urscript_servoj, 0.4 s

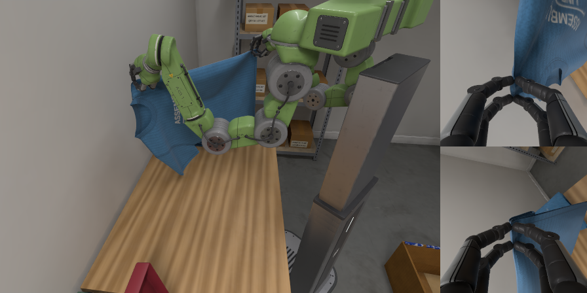R joints -6 -26 84 100 128 127 -41, 526 -176 537, 83 -3 -56, -56 2 -83, 0, tips 19 -9 144, 18 6 143, -18 7 144, -18 -8 144. L joints 42 11 51 96 89 -137 36, 545 423 537, 82 -3 -57, -57 2 -82, 0, tips 18 9 144, 18 -6 143, -18 -8 144, -18 7 144. Torso joints 838. Base. Camera -287 775 868, 60 -53 -59, -67 -75 0
servoj([-0.1133, -0.4615, 1.4590, 1.7420, 2.2366, 2.2094, -0.7200]) # right
rq_move(255) # right
set_thumb([0.019, -0.009, 0.144]) # right
set_index([0.018, 0.006, 0.143]) # right
set_middle([-0.018, 0.007, 0.144]) # right
set_ring([-0.018, -0.008, 0.144]) # right
servoj([0.7326, 0.1838, 0.8978, 1.6750, 1.5450, -2.3927, 0.6279]) # left
rq_move(255) # left
set_thumb([0.018, 0.009, 0.144]) # left
set_index([0.018, -0.006, 0.143]) # left
set_middle([-0.018, -0.008, 0.144]) # left
set_ring([-0.018, 0.007, 0.144]) # left
set_torso([0.838])
set_base([0.000, 0.000, 0.0000])

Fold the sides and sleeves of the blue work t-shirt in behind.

servoj([-0.0772, -0.3527, 1.4819, 1.6787, 2.2475, 2.2658, -0.7891]) # right
set_thumb([0.018, 0.011, 0.134]) # right
set_index([0.018, -0.021, 0.127]) # right
set_middle([-0.018, -0.021, 0.127]) # right
set_ring([-0.018, 0.022, 0.126]) # right
servoj([0.7311, 0.2030, 0.9646, 1.6509, 1.5645, -2.4165, 0.6957]) # left
set_thumb([0.018, -0.011, 0.133]) # left
set_index([0.018, 0.021, 0.126]) # left
set_middle([-0.018, 0.022, 0.126]) # left
set_ring([-0.018, -0.022, 0.126]) # left
set_torso([0.836])
set_base([0.000, 0.000, -0.0004])
